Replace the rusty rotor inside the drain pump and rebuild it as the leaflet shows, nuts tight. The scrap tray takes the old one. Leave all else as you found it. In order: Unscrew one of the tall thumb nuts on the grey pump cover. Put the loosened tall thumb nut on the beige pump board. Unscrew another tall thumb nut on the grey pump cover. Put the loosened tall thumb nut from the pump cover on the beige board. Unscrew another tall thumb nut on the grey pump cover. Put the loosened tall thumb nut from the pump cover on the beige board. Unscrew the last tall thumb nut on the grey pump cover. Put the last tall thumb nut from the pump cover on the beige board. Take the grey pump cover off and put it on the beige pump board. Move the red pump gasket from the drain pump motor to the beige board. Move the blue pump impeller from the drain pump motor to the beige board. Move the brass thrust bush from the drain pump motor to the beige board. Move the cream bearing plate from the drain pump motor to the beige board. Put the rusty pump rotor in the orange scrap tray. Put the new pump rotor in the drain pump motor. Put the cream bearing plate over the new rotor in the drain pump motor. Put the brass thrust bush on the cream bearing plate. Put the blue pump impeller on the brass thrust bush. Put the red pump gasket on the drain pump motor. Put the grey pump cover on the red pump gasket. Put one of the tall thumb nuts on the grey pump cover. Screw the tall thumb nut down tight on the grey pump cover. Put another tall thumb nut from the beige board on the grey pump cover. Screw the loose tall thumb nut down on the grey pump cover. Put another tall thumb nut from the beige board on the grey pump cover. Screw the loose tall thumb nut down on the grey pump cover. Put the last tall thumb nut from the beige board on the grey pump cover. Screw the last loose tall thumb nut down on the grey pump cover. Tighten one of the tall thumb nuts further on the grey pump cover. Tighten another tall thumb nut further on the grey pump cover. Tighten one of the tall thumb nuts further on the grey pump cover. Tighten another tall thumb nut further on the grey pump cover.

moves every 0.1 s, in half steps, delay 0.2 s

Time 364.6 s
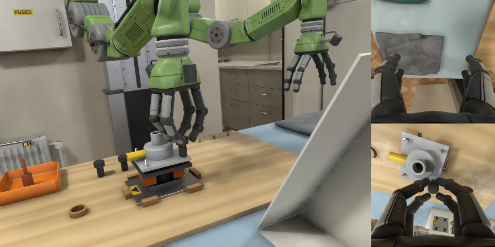C514 R493537380500600500560500580010t519487647i518513646m482513647r482487647e450487443 L591531459500600500408500460126t518574647i518426647m482426647r482574647e534487509

R498498501499384498500
R497500502500384500500
R497498502500382500500
R497498502500382500500
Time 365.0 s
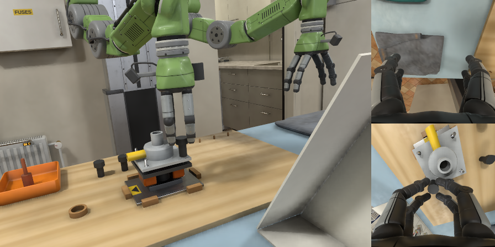C514 R493537380500600500465500594010t519487647i518513646m482513647r482487647e450485443 L591531459500600500408500460126t518574647i518426647m482426647r482574647e534487509

R498498501499384498500
R498498501499384498500
R497498502500384500500
R497498502500382500500
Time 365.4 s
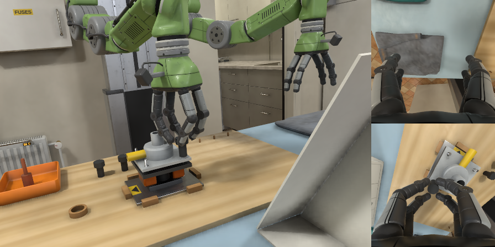C514 R493537380500600500409500542010t519487647i518513646m482513647r482487647e449483444 L591531459500600500408500460126t518574647i518426647m482426647r482574647e534487509

R498500501499382498500
R498504501499384498500
R497508502500384500500
R497508502500382500500
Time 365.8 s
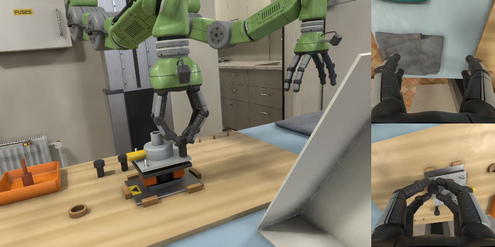C514 R493537380500600500410500456010t519487647i518513646m482513647r482487647e449480444 L591531459500600500408500460126t518574647i518426647m482426647r482574647e534487509

R498506501500392500500
R498504501500432500500
R497500502
hold
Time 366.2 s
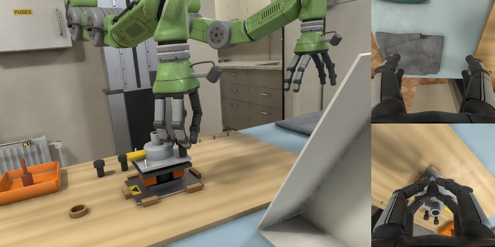C514 R493539380500600501463500407010t519487647i518513646m482513647r482487647e449478444 L591531459500600500408500460126t518574647i518426647m482426647r482574647e534487509

hold
Rt500503500i500497500m500497500r500503500
Rt500505500i500495500m500495500r500505500
Rm500495500r500505500
Rt500505500i500495500m500495500r500505500
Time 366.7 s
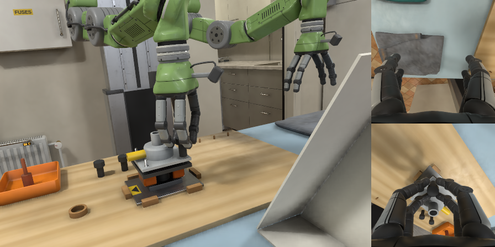C514 R493539380500600501464500407006t519489647i518511647m482511647r482489647e449478444 L590531459500600500408500460126t518574647i518426647m482426647r482574647e534487509

R498498501499502498500t500505500i500495500m500495500r500505500
R498498501499520498500t500512494i500482491m500482491r500518491
R497500502500546500500t500521488i500470481m500470481r500530481
R497500502500576500500t500518490i500474485m500474485r500526485
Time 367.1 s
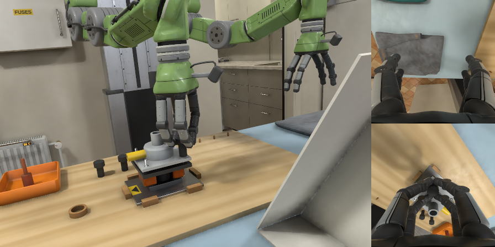C514 R493539380500600500462500408000t519494647i518507647m482507647r482493647e449478444 L591531459500600500408500460126t518574647i518426647m482426647r482574647e534487509

R498498501500602500500t500520489i500471482m500471482r500529482
R498498501500612500500t499523486i500467478m500467478r500533478
R498498501500614500500t499526483i500463473m500463473r500537473
R498498501500614500500t499529480i500459468m500459468r500541468
